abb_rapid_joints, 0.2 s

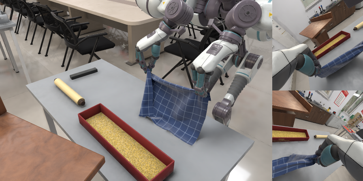R joints 147 22 -104 104 77 -100 121, 746 3 953, -1 0 -100, 73 -68 0, 0, tips 20 52 153, 31 64 155, 5 61 155. L joints -29 118 74 114 74 -67 54, 757 272 976, -1 0 -100, -100 4 1, 0, tips 19 -49 154, 29 -63 155, 5 -60 154. Torso joints 278. Base. Camera 1303 581 1363, -54 -64 -55, -76 65 -2
T_ROB_R: MoveAbsJ [147.4,21.6,-104.0,104.3,76.8,-99.9,121.4], vmax, fine, tool0;
T_ROB_R: g_MoveTo 0.0;
T_ROB_R: Set_thumb [19.7,51.5,153.2];
T_ROB_R: Set_index [30.6,63.7,155.0];
T_ROB_R: Set_middle [4.9,61.4,154.9];
T_ROB_L: MoveAbsJ [-28.9,118.2,74.0,113.9,74.1,-67.3,54.2], vmax, fine, tool0;
T_ROB_L: g_MoveTo 0.0;
T_ROB_L: Set_thumb [19.4,-48.6,154.0];
T_ROB_L: Set_index [28.7,-63.0,155.0];
T_ROB_L: Set_middle [5.4,-60.4,154.1];
Set_torso [278.2];
Set_base [0.0,0.0,0.0];

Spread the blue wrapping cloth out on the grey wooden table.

T_ROB_R: MoveAbsJ [148.1,21.3,-103.6,102.2,77.1,-100.3,120.2], vmax, fine, tool0;
T_ROB_R: Set_thumb [24.4,80.4,140.6];
T_ROB_R: Set_index [28.5,43.9,146.6];
T_ROB_R: Set_middle [6.6,50.9,149.1];
T_ROB_L: MoveAbsJ [-28.4,119.6,74.2,111.9,75.3,-67.5,53.3], vmax, fine, tool0;
T_ROB_L: Set_thumb [25.2,-80.8,140.6];
T_ROB_L: Set_index [28.0,-42.1,145.4];
T_ROB_L: Set_middle [6.9,-52.2,149.8];
Set_torso [279.2];
Set_base [0.1,0.1,0.0];
